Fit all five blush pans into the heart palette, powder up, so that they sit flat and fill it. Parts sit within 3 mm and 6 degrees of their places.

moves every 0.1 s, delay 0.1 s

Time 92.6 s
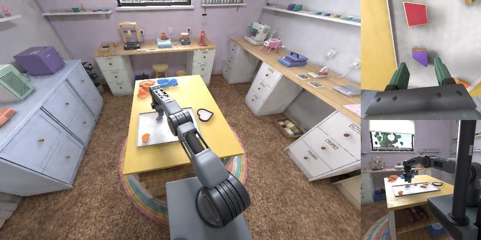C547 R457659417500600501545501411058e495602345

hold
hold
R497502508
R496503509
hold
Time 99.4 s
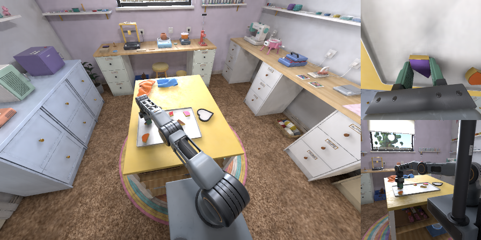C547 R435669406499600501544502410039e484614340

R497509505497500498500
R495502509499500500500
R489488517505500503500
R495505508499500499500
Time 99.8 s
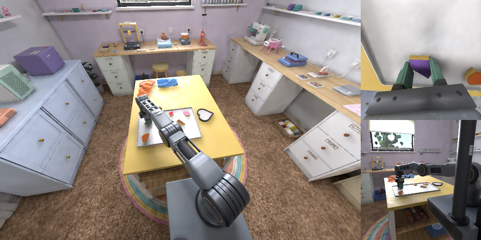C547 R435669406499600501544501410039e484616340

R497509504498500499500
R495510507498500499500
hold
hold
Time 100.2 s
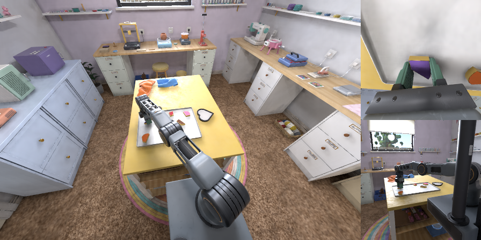C547 R435670406499600501544501410039e484615340

R494502509500500500500
hold
hold
R495498507
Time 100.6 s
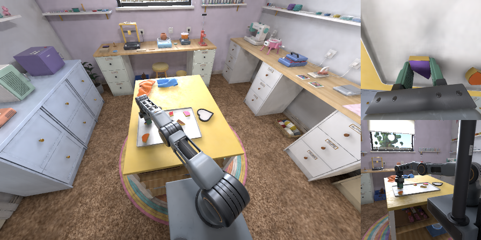C547 R435670406499600501544501410039e484615340

R497492506
R502485505499500499500
R509481505498499499500
R521478506499497499500
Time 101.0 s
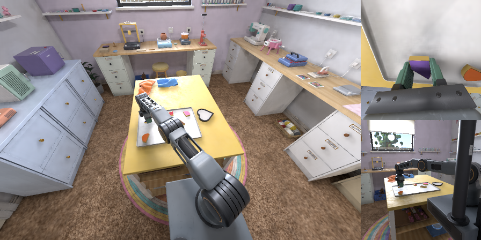C547 R437665406500600500544500410039e485608340

R534479506499496500500
R542484506499495500500
R545489506499495500500
R546493507500494499500
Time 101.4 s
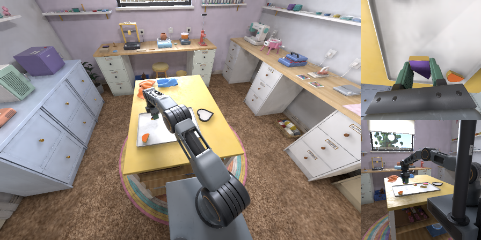C547 R452657407500600499550500413039e491589340

R546496507500494499500
R545499506500494500500
R544499506499494500500
R545500507500494500500
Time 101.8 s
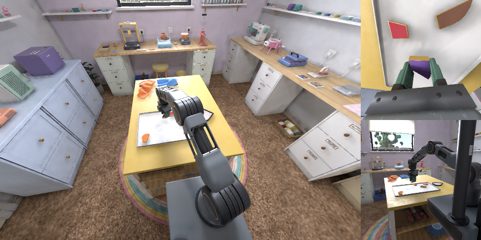C547 R471655408500600500557500418039e501577340

R546501508500494500500
R546502508500494500500
R546501507500494499500
R546502508500494499500
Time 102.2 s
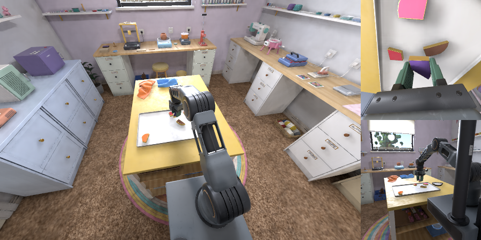C547 R491655410499600500564500424039e511572340

R545502509499494500500
R546502510499494500500
R548503510500494500500
R547504509500494499500
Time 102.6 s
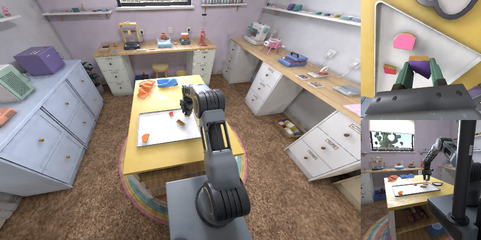C547 R510655413500600499571500430039e520570341

R545505509500494499500
R544507510500494500500
R546509511500494500500
R547511510500495500500
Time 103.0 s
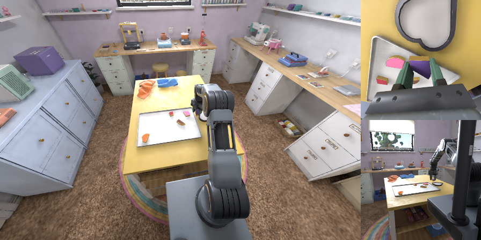C547 R530657416500600499577500436039e529572343

R545513509500495500500
R535517507500496500500
R523520506
R511518503501499499500
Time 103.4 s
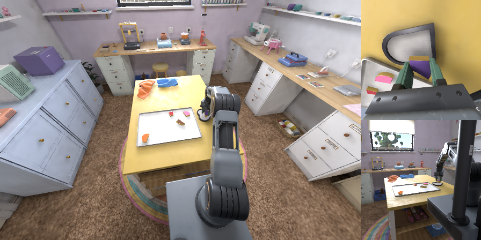C547 R546662418499600499581500442039e537577346

R504513501
R501507501
hold
R500502503
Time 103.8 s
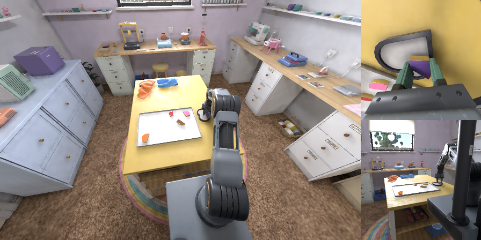C547 R548667418500600500581500442039e539579347

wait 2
R499502502
R498502502
R498503502
R499503501
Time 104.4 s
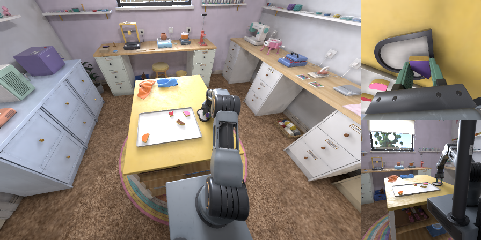C547 R548667418500600500581500442039e538579347

R500504501
R500504502
R501504502
R501504502
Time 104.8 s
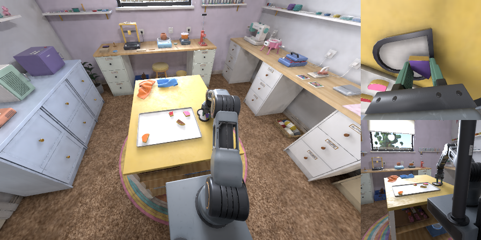C547 R548668417500600500581500442039e538580347

hold
R500503502
R500503502
hold
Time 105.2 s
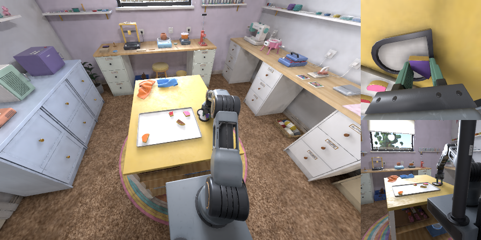C547 R548668417500600500581500442039e538580347

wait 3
R501502502
R502502501
hold
hold
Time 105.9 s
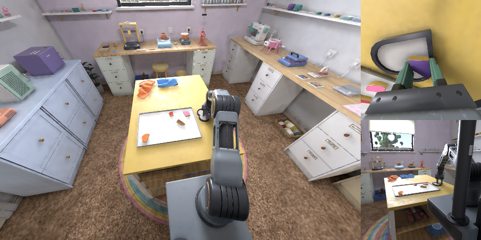C547 R548669417500600500581500442039e539580347

R501502502499500500500
hold
hold
hold
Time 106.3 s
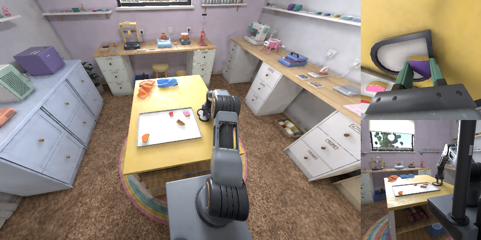C547 R548669417500600500581500442039e539580347

hold
R500503502
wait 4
R501502503500500500514
R501502503500500500509
hold
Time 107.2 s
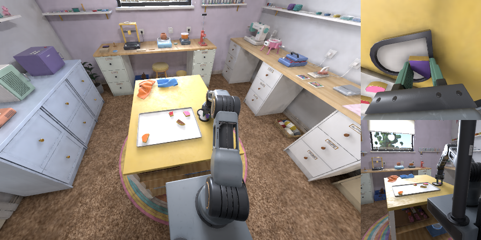C547 R548669417500600500581500442039e539580347

hold
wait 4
R500500502
R500498502
R500494503
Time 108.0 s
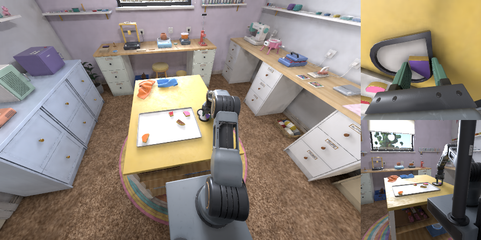C547 R549669417500600500581500442048e539580347

R500491504
R494486505500503500500
R487482505500506500521
R476485507500512500500
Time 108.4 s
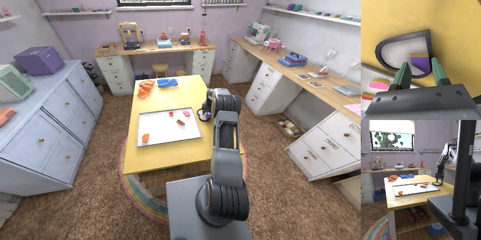C547 R548665418500600500580500440048e538578346

R469492510499516500500
R464497512499518500500
R463500512500519500500
R462502511500519500500
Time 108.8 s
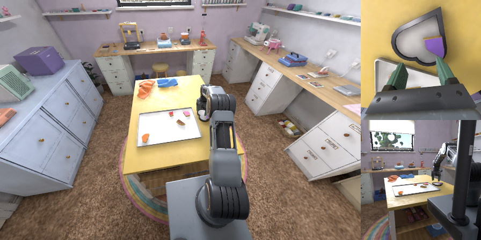C547 R536660420500600499566500425069e532578346

R462503512500519500500
R462503513500518500500
R463504513500518500500
R470511512500515500500
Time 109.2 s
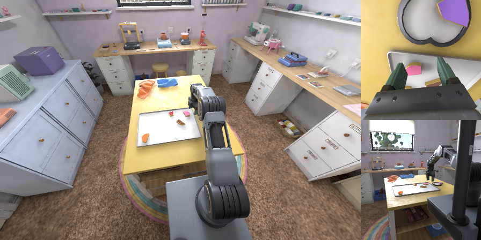C547 R520660424500600500543500410069e525583349

R479517510500511500500
R489517507500506500500
R495513505
R498510504
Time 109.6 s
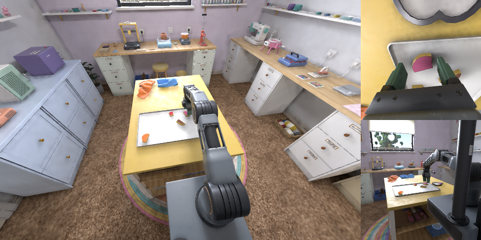C547 R511665427501600499527499404069e520591351

R498509503
R499509503
R499507504
R500506504
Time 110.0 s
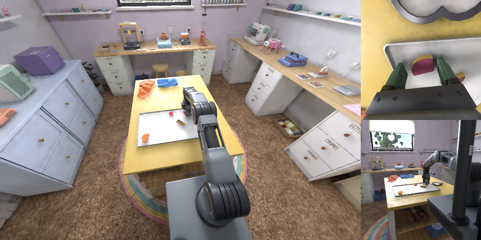C547 R510668427501600500527499404069e520592351

R499504504
hold
hold
hold
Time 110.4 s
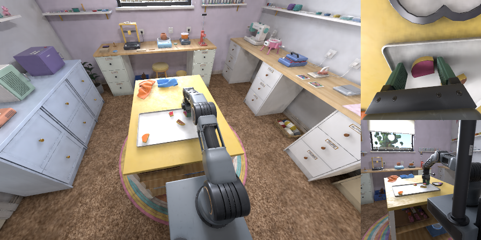C547 R510669427500600500527500404069e520593351

R499502503
R499503502500499500496
hold
hold
R499502504500500500496
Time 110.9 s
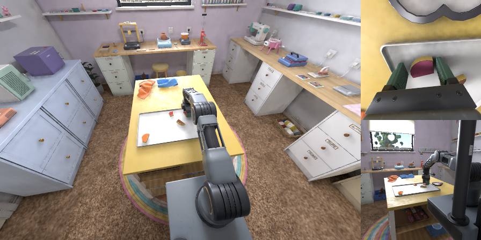C547 R510670426500600500528500404065e520592351

hold
R500502504500500500496
hold
R500502504500500500496
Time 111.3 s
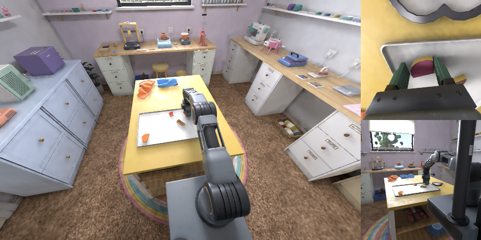C547 R510670427500600500528500404057e520592351

hold
R499501503499500500496
hold
R499502504500500500496
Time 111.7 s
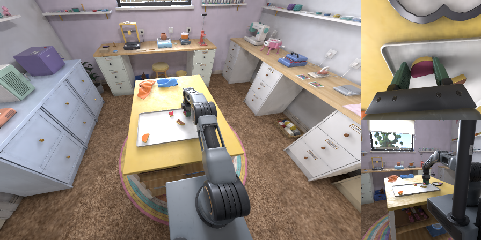C547 R510669426500600500528499404052e520592351

hold
hold
R500500503
R499497503
R499494503
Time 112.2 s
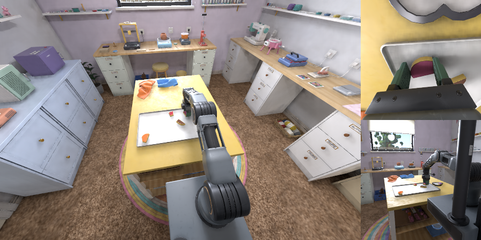C547 R510669426500600500528500404052e520592351

R499493504
R499490504
R499488504
R500488503
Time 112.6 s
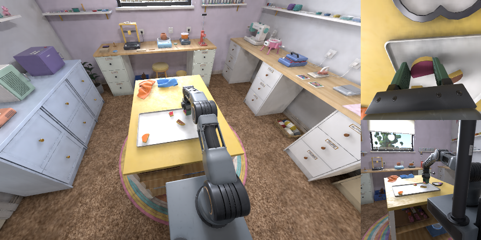C547 R510665426500600500528500404052e520590351

R501490503499499500500
R502490503499495500500
R503490503500490500500
R505492501500485500500
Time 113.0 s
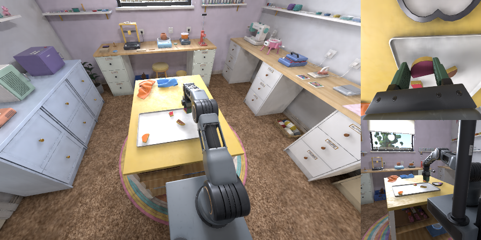C547 R510660426500600499533499406052e520588350

R506495500500482500500
R506497500500481500500
R506498500500481500500
R506499500499481500500
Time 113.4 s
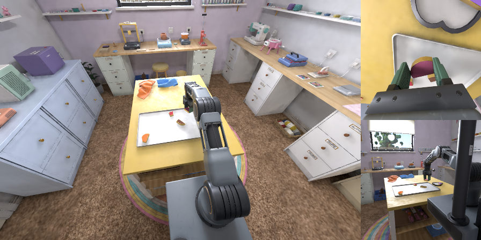C547 R513657425500600500556500417052e521584348

R507498500499480500500
R507500500499481500500
R507500500500481500500
R506501500500481500500
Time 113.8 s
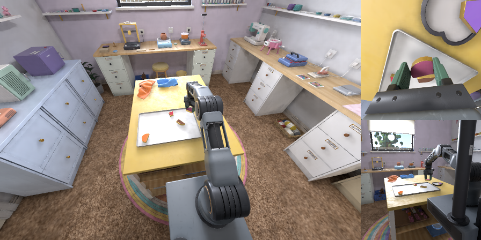C547 R516656424500600499577499436052e523581348

R506501500500481500500
R506501500500481500500
R506501500499481500500
R507500500499480500500
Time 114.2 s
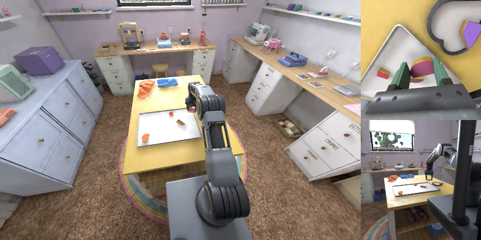C547 R518656422500600500592500460052e524579347

R507501501500481500500
R507501501500481500500
R507501500500481500500
R507501500500481500500
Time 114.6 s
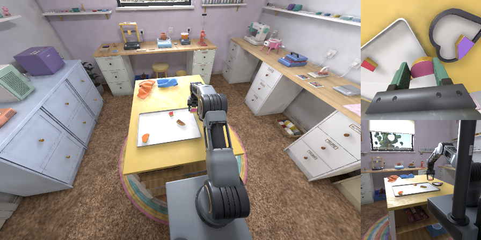C547 R521656421500600500599500488052e525578346

R507501500500481500500
R507501500499481500500
R507501500499480500500
R507502500500480500500
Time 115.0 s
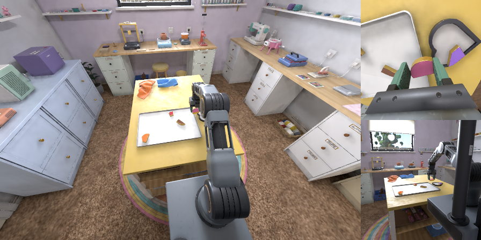C547 R525656420500600499599500516052e527576345

R507502501500481500500
R507502501500481500500
R507502501500481500500
R507502500500481500500
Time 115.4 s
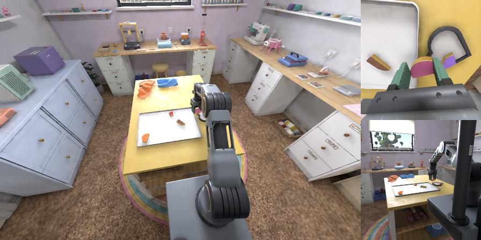C547 R528656419500600500590500543052e528575345

R507501499500481500500
R506501499500481500500
R506501499499481500500
R506503499499481500500
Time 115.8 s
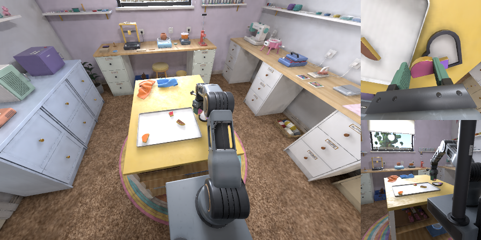C547 R530656418500600500575500566052e530574344

R507503499500481500500
R507502499500481501500
R507502499500480500500
R507503500500480500500
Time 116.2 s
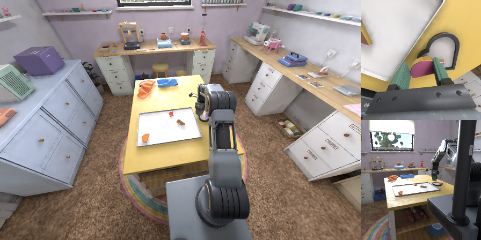C547 R533656416500600500553501585052e531573344

R507503501500481500500
R507504500499481500500
R506506499499481500500
R506509500500484500500
